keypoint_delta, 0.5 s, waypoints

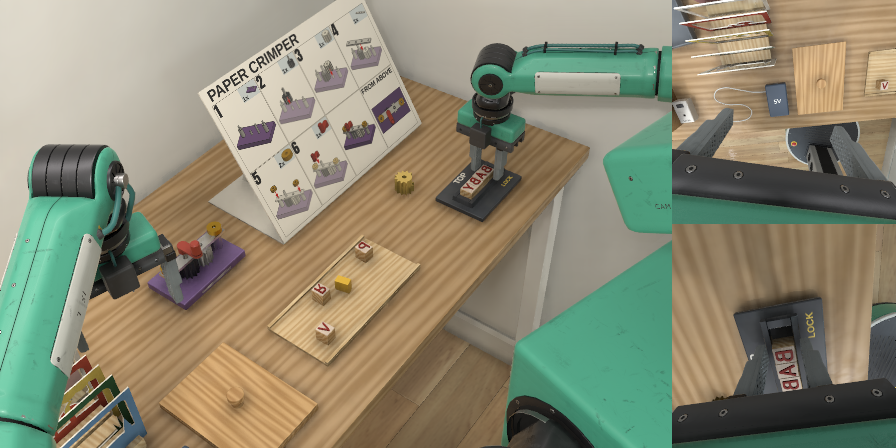R 215 973 1133, 0 100 0, 78 0 -62, 36. L -288 717 603, 0 100 0, 82 0 57, 110. Camera 1013, -4 70 72, 100 6 0

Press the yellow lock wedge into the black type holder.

R500494499 L500500500500500499500500499
